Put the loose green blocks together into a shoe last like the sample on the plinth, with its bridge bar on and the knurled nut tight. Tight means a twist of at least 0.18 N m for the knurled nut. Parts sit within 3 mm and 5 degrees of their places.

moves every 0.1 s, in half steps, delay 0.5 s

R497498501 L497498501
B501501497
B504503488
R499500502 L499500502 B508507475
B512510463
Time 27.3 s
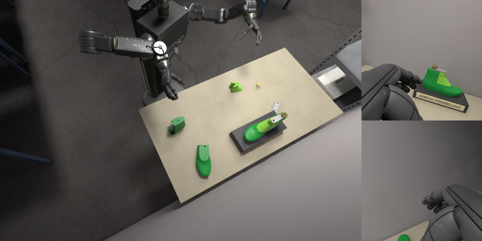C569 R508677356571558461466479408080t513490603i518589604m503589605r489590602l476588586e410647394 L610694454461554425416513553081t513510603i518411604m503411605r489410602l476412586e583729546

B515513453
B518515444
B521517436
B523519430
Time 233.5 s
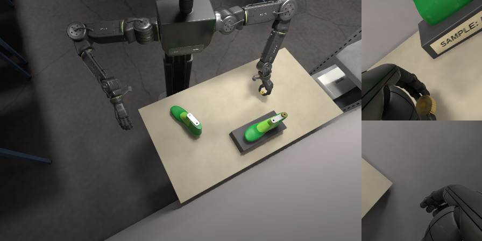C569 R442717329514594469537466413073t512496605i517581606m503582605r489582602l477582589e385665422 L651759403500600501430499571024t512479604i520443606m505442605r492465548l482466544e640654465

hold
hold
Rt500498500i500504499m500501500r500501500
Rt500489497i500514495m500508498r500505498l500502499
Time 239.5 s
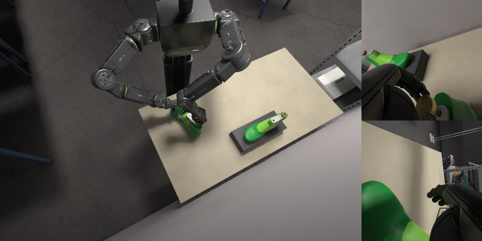C569 R511753364545581463571493570080t513476595i517603596m503604597r490604593l476599577e421669363 L535729337501600501406501534024t512480604i520444605m505443605r492465548l482466544e565640375

R500550504 L503518507e506522494
R501550503 L501514506
R502546501 L501510503
R501536503499500502500 L501508503
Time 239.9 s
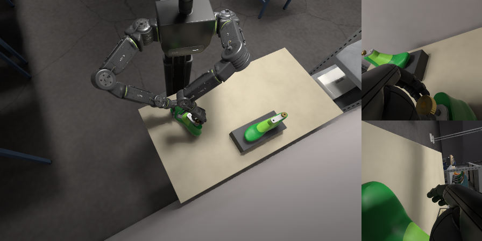C569 R511756364545581463571493570080t513476595i517603596m503604597r490604593l476599577e421671363 L535730337501600500406500534024t512480604i520444605m505443605r492465548l482466544e564640375

R500526504 L502506504
R500514504 L502506504
L502506504
L501506503
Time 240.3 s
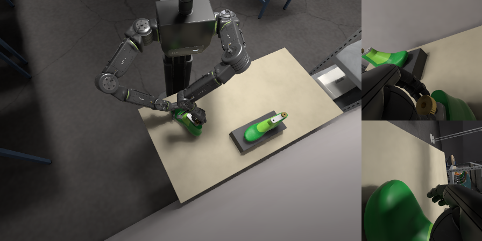C569 R511765364545582464571492570080t513476595i517603596m503604597r490604593l476599577e422679364 L535733338500600499406501534024t512480604i520444605m505443605r492465548l482466544e565643374

L502506501
L501506503
hold
hold
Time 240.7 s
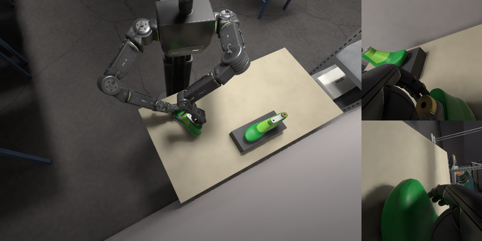C569 R511768364544582464571493570080t513476595i517603596m503604597r490604593l476599577e423682365 L535734338500600499406501534024t512480604i520444605m505443605r492465548l482466544e565644374

hold
hold
Rt500505503i500494504m500494504r500494504l500495504 Lt502486497i499508498m500506498
Rt500511507i500489508m500489508r500489507l500490508 Lt502479494i498511497m500510497
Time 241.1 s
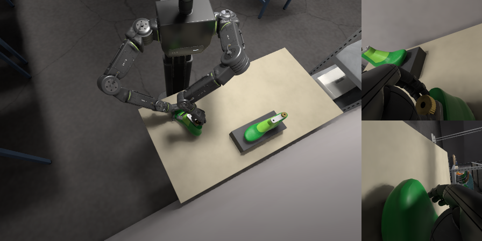C569 R511768365544582464571493570080t513476595i517603596m503604597r490604593l476599577e423682365 L535735338500600499406501534024t512479604i520444605m505443605r492465548l482466544e565644373

R501500503t500511507i500487508m500488508r500488508l500489508 Lt503477493i498512496l500500499
Ri500492504m500489504r500489505 Lm500511496r499499499
Rt500505502i500493503m500493502r500495503
Rt501510503i500497501m500499500r500494501l499500500
R502500501t501518505i500493502m500499500l500501500
Rt501526505i500489503m500496500
Ri500488503 L502504501500526500500e523512497
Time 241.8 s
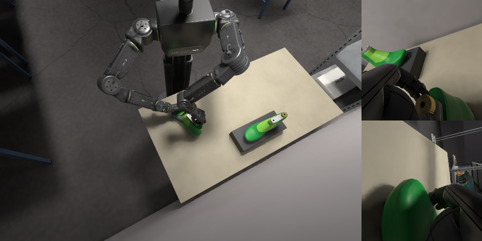C569 R511768365544582464571493570080t513484601i517594602m503594604r490595600l477588585e423682365 L535735338501600499406501534022t512478604i519444605m505443605r492465548l482466544e565645373

Rt502524504i500488503 L503504502500570500500e557512500
Rt503522504i500489503 L503504502500608500500
Rt503520504 L502504504502630501500e586488513
L501504506503636499500e612508520
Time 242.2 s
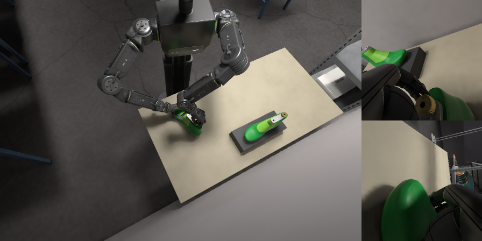C569 R511768365544582464571493571080t512488603i517590604m503589605r490586602l477584588e423682365 L535735338501600499406501534022t512478604i519444605m505444605r491464547l482466543e565645373

Rt503520504i500490503 L502504504501638498500e633534528
Rt503519504m500499501 L502504504500638500500e639544538
Rt503518503i500491502m500499500 L504502505500638500500e623538545
L503504507500638500500e598528543
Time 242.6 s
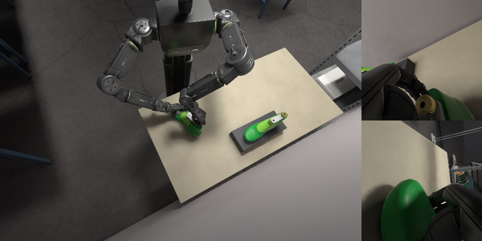C569 R511768365544582464571493570080t511490603i517590604m503587605r490586602l477585587e423682365 L535735338500600499428501570022t512479604i519444605m505444604r491464547l482466543e576644374

Ri500490502m500498500 L502506508502640501500e554496531
Rt502515503i501492502m500499500 L500504507501620503500
Rt502510503i501494502m500501500 L502502504500586504500e459436494
Rt502507502i501496501 L502502504500554504500e446442488
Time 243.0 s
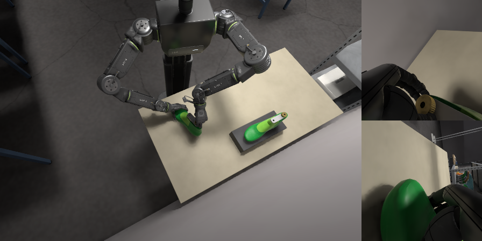C569 R511768365544582464571493570080t512490603i517589604m503587605r490586602l477585587e423681365 L535735338501600500503500600022t513479604i519444605m505444604r491464547l482466543e598649380

Rt502505502i500498501m500502500 L497504501498536503500
Rt502507502i500497501 L498502499497530501500e541560506
Rt502513503i500493502m500499500 L502502501498530499500
Rt502521504i500489503m500496500 L505502503500530500500t503477493m500509497l500499500
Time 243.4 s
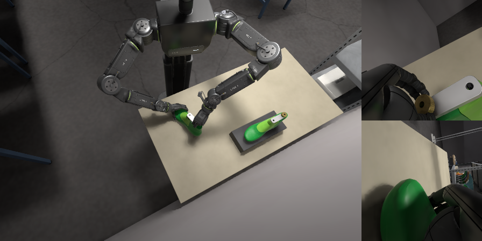C569 R511768365544582464570493571080t512490603i517589604m503587605r490586602l477585587e423682365 L535735339502600501567498574022t511478604i519444605m505443605r491464547l482466543e603646383

Rt502522504i500488503 L503502502500530500500e539584512
Rt501514503i500493502m500499500 L502502504502532501500
Rt502508502i500496501m500500501 L503504502500554500500
Rt502505501i500497501m500501500 L503504502500588500500t501478493i499511497
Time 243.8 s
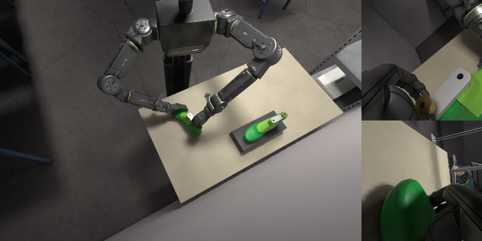C569 R511768365544582464571493571080t512489603i517590604m503589605r490586602l477585587e423682365 L534735338501600499585500552022t511479604i519445605m505444604r491464547l482466543e600643383

Rt502503501i500498501 L502502504501590503500t500489498i499506499m500504499
Rt501502501i501498501m500501500 L502498504504564505500t500501500i500501500m500501500
Rt501501501i501498501m500502500 L503498502502502504500t500501500i500499500m500499500
Rt501501501 L503500502500438500500t500502500i500499500m500499500
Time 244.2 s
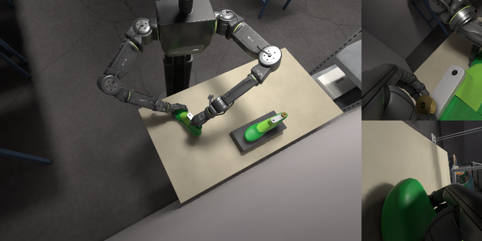C569 R511768365544582464571493570080t512492604i517589604m503588605r490586602l477585587e423681365 L535735338501600499593499536022t512479604i519444605m505444605r491464547l481465543e609657385

Rt501507502i500494502m500499500e503506499 L503500502500406500500t500502500i499498500m500498500e525432513
Rt501516504i500490503m500496500 L502496504499406502500t500503500i499498500m500497500
Rt502525505i500487504m500494501 L502496504499418502500t500505500i499494500m500494500r500500501l500500501e483400494
Rt502521505i500490503m500496501 L501496506501426503500i500494500m500494500r501503503l501502503e488438497
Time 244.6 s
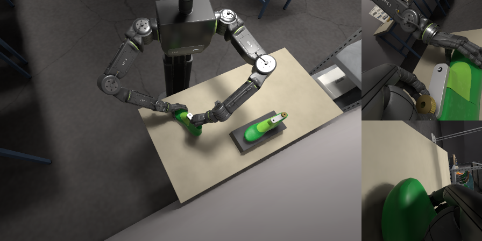C569 R511768365544582464571493570080t512490603i517591604m503589605r490586602l477585587e423682365 L535735338501600500600499491024t513480605i520443605m505443605r491464547l481465543e607669384

Rt502516503i500491502m500498500 L500498507502416501500m500497500r501503504l501503504e510516506
Rt502510502i500492502 L500498504502400501500t500501500i501500500r500501505l501502504
Rt502508502i500493502m500499500 L502496497497382501500r500500504l500500503
Rt502516503i500488503m500498500 L501494494494370501500l500500502
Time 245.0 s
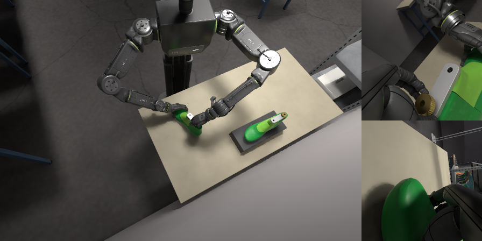C569 R511768365544582464571493570080t512488602i517589604m503589605r490586602l477585587e423682365 L535735338501600500594499533030t513482605i519440606m505440605r491464547l481465543e610660386

Rt501513503i501493502m501500500 L500496496496364500500r500500502e445534464
Rt501509502i501495501m500501500 L498498499497362498500l500500501e407492445
Rt501506502i501497501m500502500e506502499 L497498501498362496500r500500501l500500501e373442436
Rt501504502i500498501m500503500 L499498502498362496500e343406442
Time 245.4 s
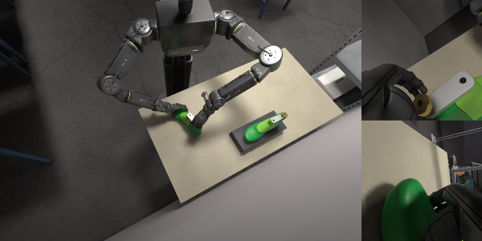C569 R511768365544582464570493571080t512491604i517590604m503588605r490586602l477585587e423682365 L535736339501600503567497574038t513486605i519435606m505435605r492466552l482467547e610657386

Rt501503501 L502496501499360494500e327396457
Rt502505502i500497501 L504494500499360494500e333410477
Rt502511503i500493502m500498500 L503492502499384494500t500494500i500507500m500505500e369442492
Rt502520504i500488503m500495500 L501494503499426497500t500488500i500512500m500511500e418470499
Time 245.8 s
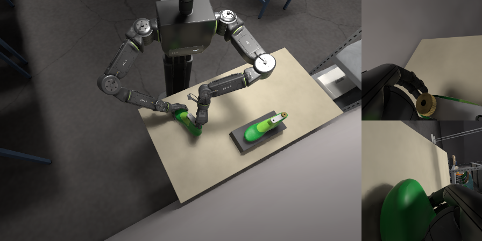C569 R511768365545582464570493571080t512490603i517589604m503587605r490586602l477585587e423682365 L535735338499600502494498600038t513486605i520436606m505435605r492466555l482467549e603665381

Rt502523504i500487503 Lt500488500i500512500m500512500
Rt502519504i500488503r500499500 L503498502t500498500i500504500m500505500
Rm500496501r500498500 Lt501494498i499505498m500501499
Rt502514503i501491503m500497501r500499500 Lt502484495i498508497m500505497r500500498l501500499
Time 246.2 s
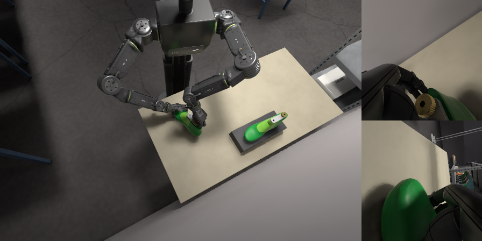C569 R511768365544582464571493571080t512489603i517590604m503590605r490586602l477585587e423682365 L535736338499600501422498563038t513486605i520436606m505435605r492466555l482467550e576649373

Rt502509502i501494502m500499500r500498500 Lt503476492i498511496m500508496l501500498
Rt502505501i501495501m500500501r500499500 Lt503475492i498513496m500510496r500500497
Rt502506501i500492502r500498501 Lt504476492l501500498
Rt502512503i500491502m500499500r500501500 Lr500500498l500500498
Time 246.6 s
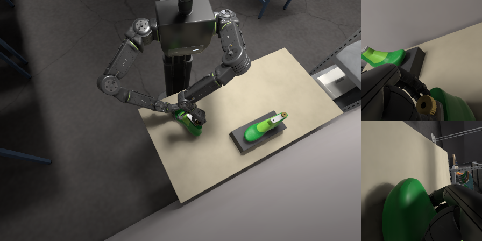C569 R511768364544582464571493570080t512492604i517589604m503588604r490586602l477585587e423681365 L535735338500600500406500535025t512481605i521444606m505444606r492466555l482467550e566645373

Rt502507502i500495501m500500499r500501500 L505496503r500500498l500500498
Rt501505502i501497501m500501499
Rt501503502m500502500 Lr500500498l500500498
Rt502503501i501498501m500502500
